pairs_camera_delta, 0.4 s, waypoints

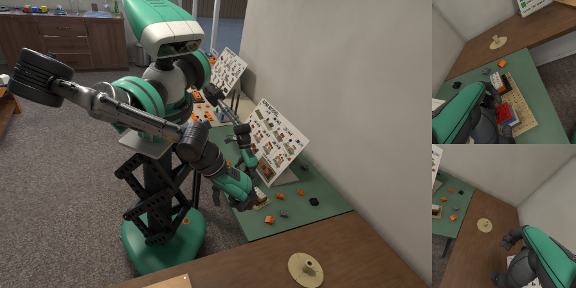R 38 149 626, -11 79 61, 99 10 5, 50, tips 15 14 124, 24 79 125, 7 79 125, -10 41 66, -21 39 59. L 128 151 1187, -23 81 54, -61 -55 57, 29, tips 16 -17 107, 16 -77 108, 6 -43 74, -10 -41 63, -21 -39 59. Base. Camera 884, 11 -79 -60

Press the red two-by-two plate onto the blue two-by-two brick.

R: position x=+0 y=+0 z=+0 grip=-1 thumb thumb_x=+0 thumb_y=-1 thumb_z=+0 index index_x=+0 index_y=+0 index_z=+0 middle middle_x=+0 middle_y=+0 middle_z=+0 ring ring_x=+0 ring_y=+0 ring_z=-1 little little_x=+1 little_y=+0 little_z=+0 | L: position x=+0 y=-6 z=-5 rotation rx=-0.1 ry=+0.1 rz=-0.2 grip=+1 thumb thumb_x=+0 thumb_y=+0 thumb_z=+0 index index_x=+0 index_y=-1 index_z=+0 middle middle_x=+0 middle_y=+0 middle_z=+0 ring ring_x=+0 ring_y=+1 ring_z=+2 little little_x=+0 little_y=+0 little_z=+0 | base forward=+0 left=+0 turn_left=+0.0
